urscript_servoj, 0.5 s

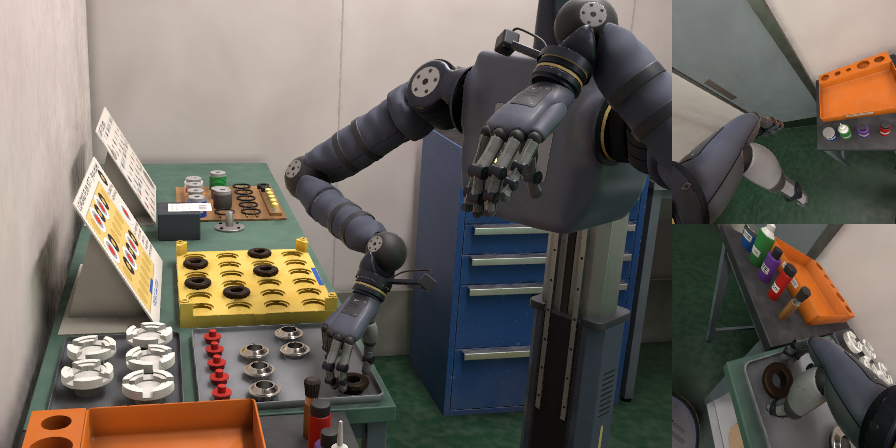R joints 31 50 -86 128 -3 -70 79, 346 -134 852, 0 0 -100, 98 20 0, 63, tips 15 8 124, 24 86 125, 6 86 125, -10 40 66, -21 39 59. L joints 71 50 -31 124 67 -115 51, 468 250 1272, 0 0 -100, -100 0 0, 96, tips 15 12 123, 21 -106 124, 4 -106 125, -13 -107 122, -28 -104 102. Torso joints 805. Base. Camera 1276 875 1524, -63 -72 -28, -76 65 3
servoj([0.5365, 0.8806, -1.5007, 2.2310, -0.0443, -1.2285, 1.3790]) # right
rq_move(88) # right
set_thumb([0.015, 0.008, 0.124]) # right
set_index([0.024, 0.086, 0.125]) # right
set_middle([0.006, 0.086, 0.125]) # right
set_ring([-0.010, 0.040, 0.066]) # right
set_little([-0.021, 0.039, 0.059]) # right
servoj([1.2393, 0.8754, -0.5340, 2.1603, 1.1689, -2.0118, 0.8815]) # left
rq_move(0) # left
set_thumb([0.015, 0.012, 0.123]) # left
set_index([0.021, -0.106, 0.124]) # left
set_middle([0.004, -0.106, 0.125]) # left
set_ring([-0.013, -0.107, 0.122]) # left
set_little([-0.028, -0.104, 0.102]) # left
set_torso([0.805])
set_base([0.000, 0.000, 0.0000])

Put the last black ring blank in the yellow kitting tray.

servoj([0.5299, 0.8772, -1.5017, 2.2181, -0.0531, -1.2171, 1.3825]) # right
rq_move(155) # right
set_thumb([0.016, 0.027, 0.123]) # right
set_index([0.023, 0.077, 0.125]) # right
set_middle([0.006, 0.076, 0.124]) # right
set_ring([-0.010, 0.040, 0.063]) # right
set_little([-0.021, 0.039, 0.056]) # right
servoj([1.2394, 0.8748, -0.5347, 2.1593, 1.1681, -2.0114, 0.8809]) # left
